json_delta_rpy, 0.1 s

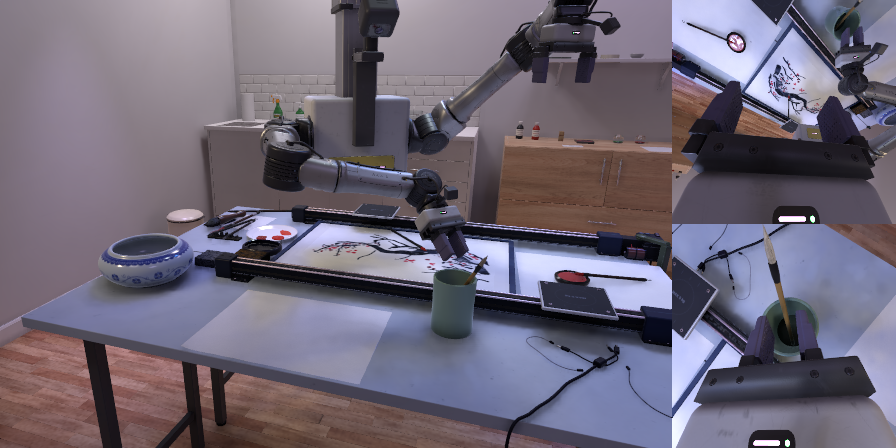R 560 96 949, 72 19 -67, 26 -97 0, 30. L 529 326 1320, 0 0 -100, 0 -100 0, 94. Base. Camera 1481 -357 1333, -93 19 -31, 20 98 0

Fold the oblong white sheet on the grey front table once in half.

{"right": {"position": {"x": -4.9, "y": -0.9, "z": 4.7}}}
